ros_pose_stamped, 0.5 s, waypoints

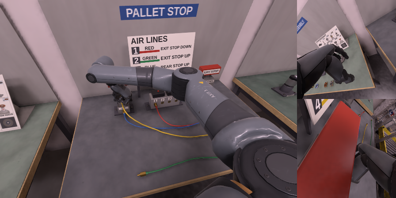R 637 -151 135, 9 27 -96, -52 -81 -27, 3, tips 17 31 107, 25 57 109, 6 45 64, -14 43 56. L 439 373 288, 0 0 -100, -100 -1 0, 38, tips 17 -9 123, 27 -84 125, 6 -44 75, -13 -40 67. Base. Head -28 42. Camera 124 -39 618, 66 -35 -67, -47 -88 0
right_pose: {position: {x: 0.6365, y: -0.1507, z: 0.1349}, orientation: {x: -0.952, y: 0.273, z: -0.005, w: 0.142}}
right_gripper: {position: 0.0034}
right_thumb: {thumb_x: 0.0173, thumb_y: 0.0312, thumb_z: 0.1068}
right_index: {index_x: 0.0249, index_y: 0.0574, index_z: 0.1087}
right_middle: {middle_x: 0.0056, middle_y: 0.0448, middle_z: 0.0636}
right_ring: {ring_x: -0.0136, ring_y: 0.0433, ring_z: 0.0563}
left_pose: {position: {x: 0.4392, y: 0.3734, z: 0.2882}, orientation: {x: -0.709, y: 0.705, z: 0.001, w: 0.001}}
left_gripper: {position: 0.0382}
left_thumb: {thumb_x: 0.0166, thumb_y: -0.0092, thumb_z: 0.1234}
left_index: {index_x: 0.0269, index_y: -0.0838, index_z: 0.1249}
left_middle: {middle_x: 0.0056, middle_y: -0.0440, middle_z: 0.0746}
left_ring: {ring_x: -0.0131, ring_y: -0.0405, ring_z: 0.0666}
base: {forward: 0.0000, left: 0.0000, turn_left: 0.000}
head: {pan: -0.489, tilt: 0.732}

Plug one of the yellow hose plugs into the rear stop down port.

right_pose: {position: {x: 0.6402, y: -0.1536, z: 0.1356}, orientation: {x: -0.951, y: 0.274, z: -0.004, w: 0.144}}
right_gripper: {position: 0.0000}
right_thumb: {thumb_x: 0.0187, thumb_y: 0.0372, thumb_z: 0.1038}
right_index: {index_x: 0.0248, index_y: 0.0524, index_z: 0.1066}
right_middle: {middle_x: 0.0056, middle_y: 0.0449, middle_z: 0.0636}
right_ring: {ring_x: -0.0134, ring_y: 0.0424, ring_z: 0.0562}
left_pose: {position: {x: 0.4391, y: 0.3732, z: 0.2883}, orientation: {x: -0.709, y: 0.705, z: 0.001, w: 0.001}}
left_gripper: {position: 0.0383}
left_thumb: {thumb_x: 0.0168, thumb_y: -0.0091, thumb_z: 0.1234}
left_index: {index_x: 0.0273, index_y: -0.0839, index_z: 0.1249}
left_ring: {ring_x: -0.0135, ring_y: -0.0404, ring_z: 0.0662}
base: {forward: -0.0002, left: 0.0000, turn_left: 0.000}
head: {pan: -0.487, tilt: 0.733}
